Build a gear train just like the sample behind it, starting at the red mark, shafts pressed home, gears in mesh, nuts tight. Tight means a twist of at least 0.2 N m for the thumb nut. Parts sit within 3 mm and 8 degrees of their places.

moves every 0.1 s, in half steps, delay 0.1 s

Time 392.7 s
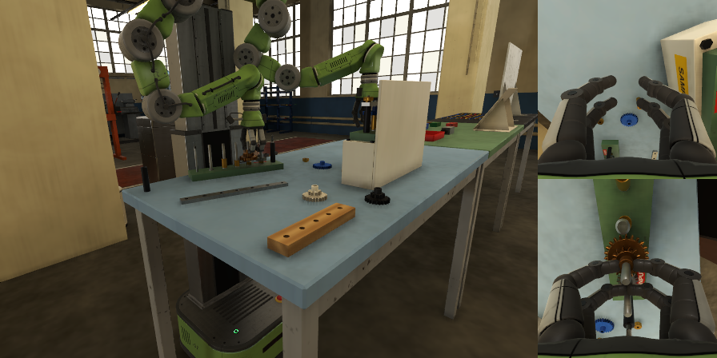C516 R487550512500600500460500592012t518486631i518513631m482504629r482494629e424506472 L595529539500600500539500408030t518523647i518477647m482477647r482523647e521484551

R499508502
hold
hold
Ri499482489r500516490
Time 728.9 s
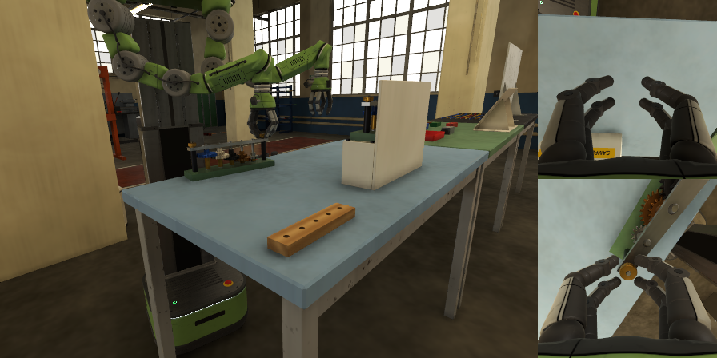C516 R496535532499600500401499511020t518481646i518518646m482518646r482482647e420486532 L560520593500600499570501571038t518527647i518473646m482473647r482527647e486479586

R497500500500418500500
R497500500500416500500
R497498500501416498500
R497498500501418498500
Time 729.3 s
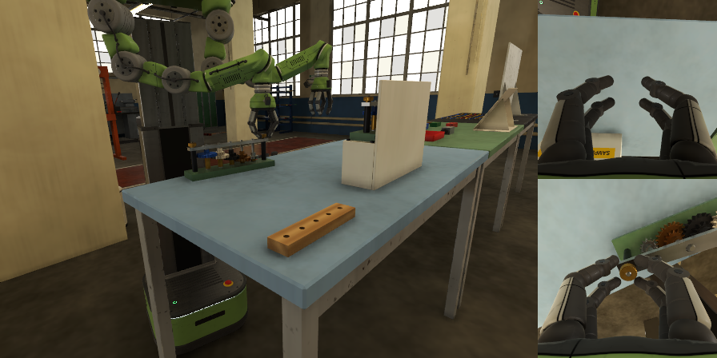C516 R496535532499600500409499457020t518481646i518518646m482518646r482482647e420484532 L560520593500600499570501571038t518527647i518473646m482473647r482527647e486479586

R497498500500418500500
R497498500500416500500
R496498502500416500500
R494500501500416500500
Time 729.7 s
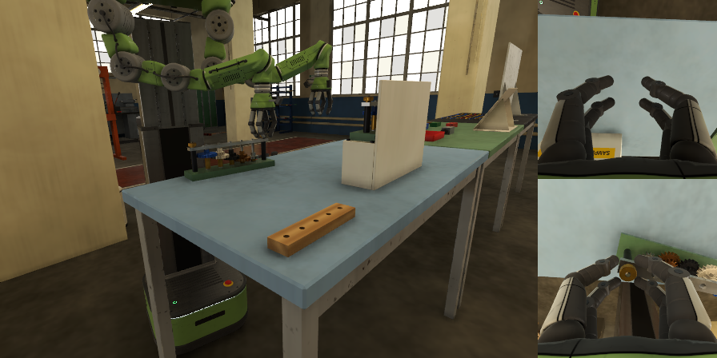C516 R496535532499600500458499409020t518481646i518518646m482518646r482482647e419482532 L560520593500600499570501571038t518527647i518473646m482473647r482527647e486479586

R497498500501418498500
R497498500501420498500
R497498500500430500500
R497500500500444500500
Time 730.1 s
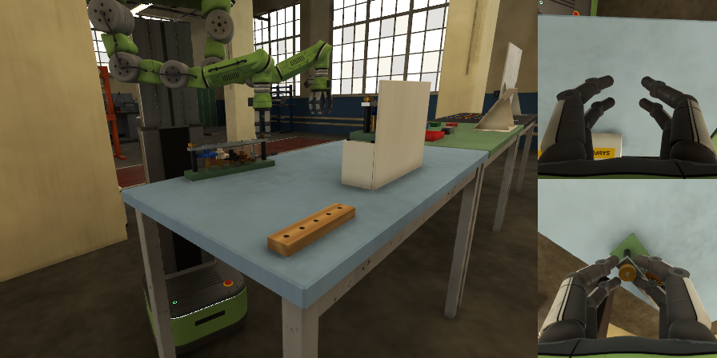C516 R496535532500600500515500401020t518481646i518518646m482518646r482482647e419479532 L560520593500600499570501571038t518527647i518473646m482473647r482527647e486479586

R497498500500458500500
R496500502500470500500
R497498500500484500500
R497498500
